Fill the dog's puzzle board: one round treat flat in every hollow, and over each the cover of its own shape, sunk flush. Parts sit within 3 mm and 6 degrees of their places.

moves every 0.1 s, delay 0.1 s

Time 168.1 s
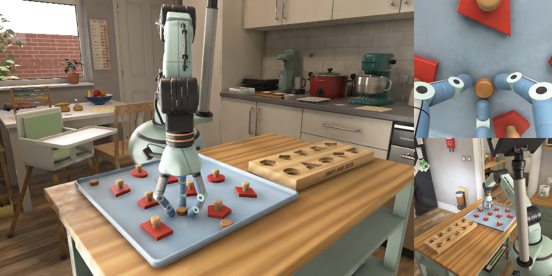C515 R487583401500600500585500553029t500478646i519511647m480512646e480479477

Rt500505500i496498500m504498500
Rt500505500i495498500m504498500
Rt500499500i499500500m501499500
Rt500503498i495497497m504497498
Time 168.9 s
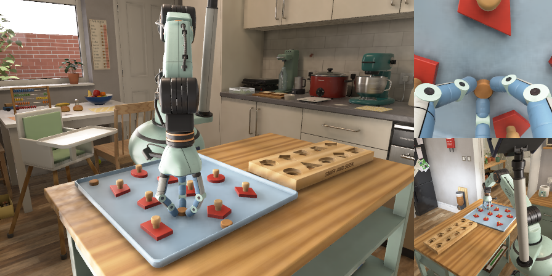C515 R487583401500600500585500553020t500483646i516509646m484509646e480479477

R500497500
R500491500
R500482501
R501475503
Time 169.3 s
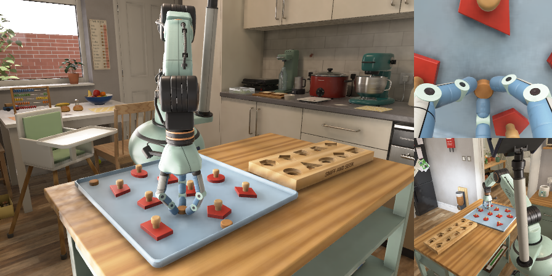C515 R487582401500600500585500553020t500483646i516509646m484509646e480478478

R508473508500501500500
R518475515
R528481522501501500500
R535488527
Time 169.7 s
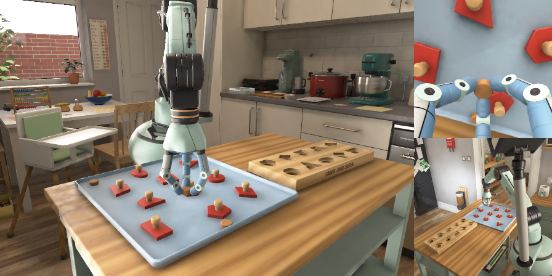C515 R492569406500600499585500552020t500483646i516509646m484509646e483468485

R538494531500501500500
R539498535500502500500
R540500536
R539500535501502499500
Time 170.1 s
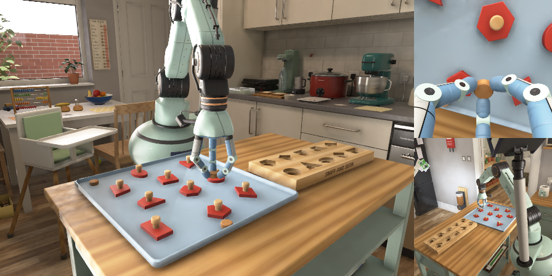C515 R509567420500600499586501551020t500483646i516509646m484509646e490461494

R539499535
R539499535501501500500
R540500535500501500500
R539501534500502500500
